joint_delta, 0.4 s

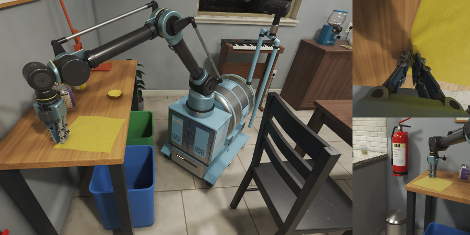R joints 9 40 103 0 89 -44, 1099 -125 836, 1 0 -100, -59 81 0, 14. Camera 1297 583 1373, -65 -49 -58, -63 78 5

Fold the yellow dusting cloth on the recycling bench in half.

R498496509496497502490
